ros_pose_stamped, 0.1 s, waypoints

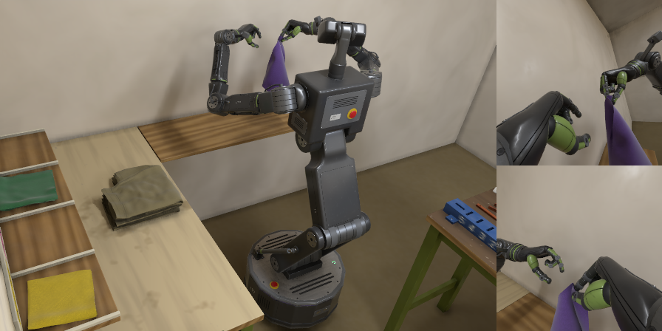R 488 -40 484, 16 70 -69, 88 21 42, 0, tips 14 37 125, 17 49 125, 7 45 63, -10 43 56, -22 42 51. L 523 67 466, 4 -75 -66, -54 54 -65, 21, tips 15 -22 125, 15 -72 125, 6 -44 74, -10 -41 65, -21 -39 59. Base. Camera -1270 1175 1272, 68 -43 -59, -47 -88 9
right_pose: {position: {x: 0.4878, y: -0.0405, z: 0.4835}, orientation: {x: -0.509, y: -0.766, z: -0.367, w: 0.140}}
right_gripper: {position: 0.0000}
right_thumb: {thumb_x: 0.0136, thumb_y: 0.0371, thumb_z: 0.1251}
right_index: {index_x: 0.0171, index_y: 0.0489, index_z: 0.1248}
right_middle: {middle_x: 0.0066, middle_y: 0.0449, middle_z: 0.0628}
right_ring: {ring_x: -0.0101, ring_y: 0.0426, ring_z: 0.0559}
right_little: {little_x: -0.0217, little_y: 0.0418, little_z: 0.0509}
left_pose: {position: {x: 0.5231, y: 0.0669, z: 0.4663}, orientation: {x: 0.266, y: -0.871, z: 0.402, w: 0.099}}
left_gripper: {position: 0.0209}
left_thumb: {thumb_x: 0.0152, thumb_y: -0.0218, thumb_z: 0.1245}
left_index: {index_x: 0.0150, index_y: -0.0720, index_z: 0.1250}
left_middle: {middle_x: 0.0065, middle_y: -0.0435, middle_z: 0.0740}
left_ring: {ring_x: -0.0099, ring_y: -0.0413, ring_z: 0.0647}
left_little: {little_x: -0.0209, little_y: -0.0394, little_z: 0.0592}
base: {forward: 0.0000, left: 0.0000, turn_left: 0.000}

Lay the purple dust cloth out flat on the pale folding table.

right_pose: {position: {x: 0.4879, y: -0.0403, z: 0.4840}, orientation: {x: -0.510, y: -0.764, z: -0.369, w: 0.141}}
right_thumb: {thumb_x: 0.0156, thumb_y: 0.0509, thumb_z: 0.1207}
right_index: {index_x: 0.0190, index_y: 0.0371, index_z: 0.1198}
right_middle: {middle_x: 0.0066, middle_y: 0.0445, middle_z: 0.0628}
right_ring: {ring_x: -0.0103, ring_y: 0.0428, ring_z: 0.0555}
right_little: {little_x: -0.0210, little_y: 0.0411, little_z: 0.0515}
left_pose: {position: {x: 0.5223, y: 0.0684, z: 0.4662}, orientation: {x: 0.266, y: -0.871, z: 0.401, w: 0.099}}
left_gripper: {position: 0.0212}
left_thumb: {thumb_x: 0.0153, thumb_y: -0.0213, thumb_z: 0.1240}
left_index: {index_x: 0.0147, index_y: -0.0723, index_z: 0.1255}
left_middle: {middle_x: 0.0065, middle_y: -0.0432, middle_z: 0.0738}
left_ring: {ring_x: -0.0099, ring_y: -0.0403, ring_z: 0.0656}
left_little: {little_x: -0.0207, little_y: -0.0394, little_z: 0.0593}
base: {forward: 0.0003, left: 0.0000, turn_left: -0.001}
